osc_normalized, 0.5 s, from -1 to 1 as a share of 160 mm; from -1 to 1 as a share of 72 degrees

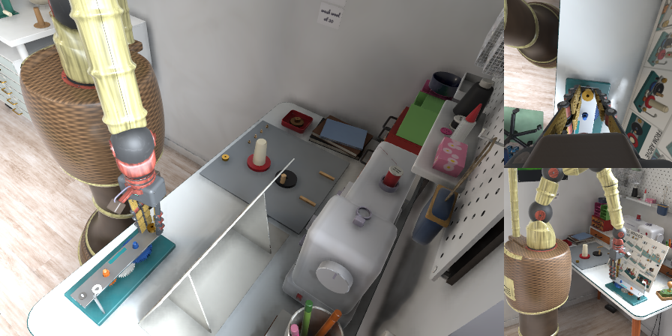R 412 -234 827, 0 0 -100, 100 10 0, 30. Base. Camera 821 -559 1542, -29 64 -71, 87 49 8

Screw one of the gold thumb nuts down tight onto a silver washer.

[0.003, -0.002, 0.005, -0.001, 0.001, 0.502, 0.74, 0.000, 0.000, 0.000]
